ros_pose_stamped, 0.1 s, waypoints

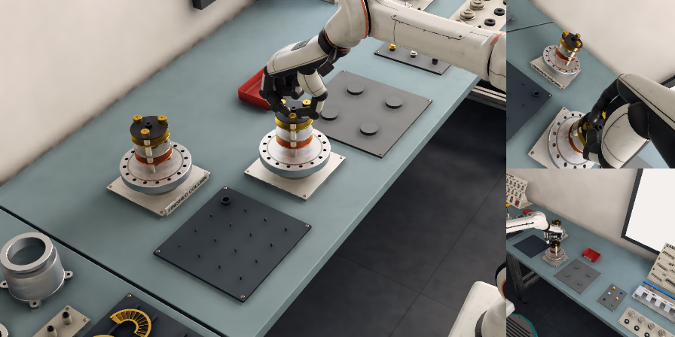R 599 -103 149, -1 1 -100, 100 -1 -1, 0, tips 18 50 154, 26 79 156, 9 62 91, -14 58 81, -31 59 74. Base. Camera 3 968 1079, 41 -63 -66, -86 -51 -5
pose: {position: {x: 0.5993, y: -0.1029, z: 0.1494}, orientation: {x: -0.710, y: -0.704, z: -0.001, w: 0.006}}
gripper: {position: 0.0000}
thumb: {thumb_x: 0.0176, thumb_y: 0.0497, thumb_z: 0.1544}
index: {index_x: 0.0260, index_y: 0.0795, index_z: 0.1556}
middle: {middle_x: 0.0095, middle_y: 0.0621, middle_z: 0.0911}
ring: {ring_x: -0.0142, ring_y: 0.0582, ring_z: 0.0814}
little: {little_x: -0.0306, little_y: 0.0586, little_z: 0.0740}
base: {forward: 0.0000, left: 0.0000, turn_left: 0.000}

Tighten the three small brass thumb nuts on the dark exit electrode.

pose: {position: {x: 0.5970, y: -0.0999, z: 0.1466}, orientation: {x: -0.819, y: -0.573, z: 0.003, w: 0.001}}
thumb: {thumb_x: 0.0297, thumb_y: 0.0704, thumb_z: 0.1435}
index: {index_x: 0.0300, index_y: 0.0622, index_z: 0.1456}
middle: {middle_x: 0.0095, middle_y: 0.0631, middle_z: 0.0901}
ring: {ring_x: -0.0145, ring_y: 0.0584, ring_z: 0.0812}
little: {little_x: -0.0299, little_y: 0.0585, little_z: 0.0739}
base: {forward: -0.0001, left: 0.0002, turn_left: 0.000}
